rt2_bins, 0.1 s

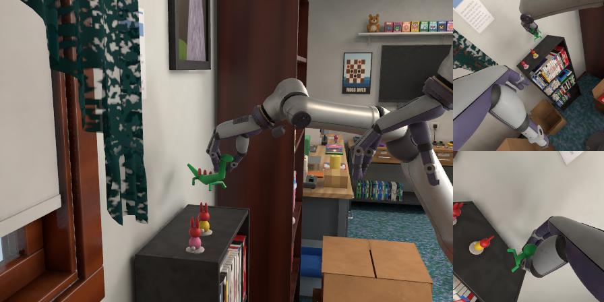R 619 -383 157, 22 -30 -93, 97 -5 24, 9, tips 16 37 136, 24 66 138, 6 60 137, -12 58 134. L 319 -34 214, 0 0 -100, -88 48 0, 106, tips 17 12 136, 28 -115 137, 5 -116 138, -18 -116 134. Camera 663 749 404, -5 -98 -18, -100 5 0

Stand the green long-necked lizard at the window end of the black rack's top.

0 127 137 134 126 125 142 255 128 128 128 128 128 128 128 128 128 128 128 128 128 128 128 128 128 128 0 128 128 128 128 128 128 128 128 128 128 128 128
